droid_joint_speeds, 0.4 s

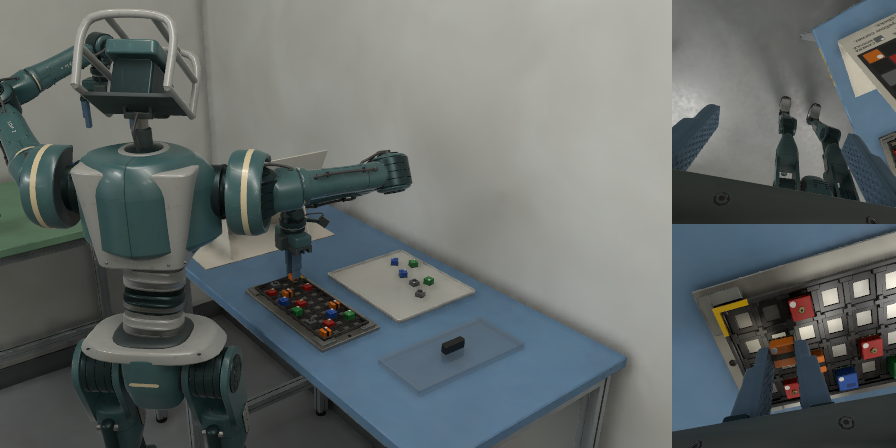R joints 95 66 -122 130 -106 68 117, 320 -259 63, -1 1 -100, -78 -62 0, 20. L joints 121 43 -95 82 -69 109 -138, 479 251 408, 0 0 -100, 0 -100 0, 110. Torso joints 491. Base. Camera -1312 -495 910, 92 7 -40, 8 -100 0

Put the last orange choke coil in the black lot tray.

[-0.09, -0.05, -0.02, -0.03, -0.08, -0.07, -0.02, 0.85, 0.00, 0.00, 0.00, 0.00, 0.00, 0.00, 0.00, 0.00, 0.000, 0.000, 0.000, 0.000]
